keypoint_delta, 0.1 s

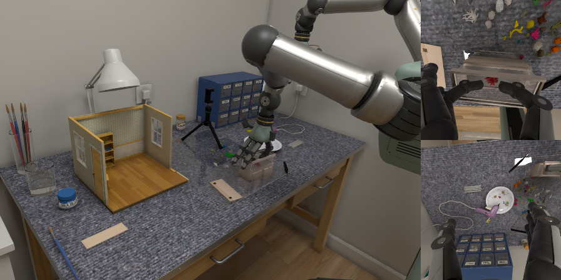R 374 237 1241, 0 100 0, -72 0 -70, 126, tips 0 -75 145, 23 74 147, 0 74 147, -23 74 147. L 215 505 970, -5 100 -5, 79 7 61, 24, tips 0 22 129, 23 -94 136, 0 -20 131, -23 -93 136. Camera 573, 3 41 91, 100 -8 0

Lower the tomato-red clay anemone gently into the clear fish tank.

R500500500500500500500500500 L500480500497500497504500502t500499500i500493495m500500500r500492494
